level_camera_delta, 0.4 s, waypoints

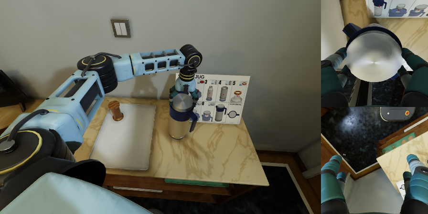R 425 320 10, 0 100 0, -83 0 56, 112, tips 19 -66 131, 19 66 131, -19 66 131, -19 -66 131. L 103 469 459, 0 100 0, 100 0 -8, 89, tips 19 52 131, 19 -53 131, -19 -53 131, -19 52 132. Base. Head 34 48. Camera 738, 0 74 67, 100 0 0

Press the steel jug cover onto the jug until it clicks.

R500500501 L501507500500500500485t500472499i502545495m502545495r502457495 B500500500
